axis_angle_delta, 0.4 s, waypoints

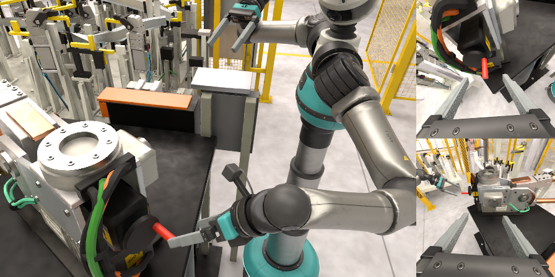R 321 32 475, 42 76 -50, 83 -54 -12, 80. L 314 518 285, 72 -14 -68, -48 -81 -33, 80. Camera 220 882 828, 13 -77 -63, -99 -17 1

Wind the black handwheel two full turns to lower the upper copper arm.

right position: 0.0 0.0 0.0
left position: 0.4 -0.1 -0.4; rotation: 0.01 -0.10 1.00 0.1; gripper: 4.0
